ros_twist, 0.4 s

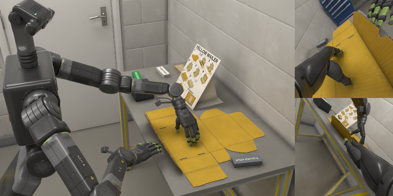R 371 -101 800, 26 19 -95, 75 57 32, 29, tips 56 104 74, 27 143 97, 4 153 102, -17 145 97, -40 123 85. L 601 -2 816, 1 -2 -100, -17 98 -2, 96, tips 15 8 123, 21 -106 124, 4 -106 125, -13 -107 122, -28 -104 102. Base. Camera 80 -1186 1802, 24 82 -51, 95 -30 -3

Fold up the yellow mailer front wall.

right_twist: {linear: {x: 0.073, y: 0.007, z: 0.026}, angular: {x: -0.03, y: 0.05, z: -0.02}}
right_gripper: {position: 0.030}
right_thumb: {thumb_x: 0.000, thumb_y: 0.000, thumb_z: 0.000}
right_index: {index_x: 0.000, index_y: 0.000, index_z: 0.000}
right_middle: {middle_x: 0.000, middle_y: 0.000, middle_z: 0.000}
right_ring: {ring_x: 0.000, ring_y: 0.000, ring_z: 0.000}
right_little: {little_x: 0.000, little_y: 0.000, little_z: 0.000}
left_twist: {linear: {x: 0.000, y: 0.000, z: 0.000}, angular: {x: 0.00, y: 0.00, z: 0.00}}
left_gripper: {position: 0.084}
left_thumb: {thumb_x: 0.000, thumb_y: 0.000, thumb_z: 0.000}
left_index: {index_x: 0.000, index_y: 0.000, index_z: 0.000}
left_middle: {middle_x: 0.000, middle_y: 0.000, middle_z: 0.000}
left_ring: {ring_x: 0.000, ring_y: 0.000, ring_z: 0.000}
left_little: {little_x: 0.000, little_y: 0.000, little_z: 0.000}
cmd_vel: {linear: {x: 0.000, y: 0.000}, angular: {z: 0.000}}
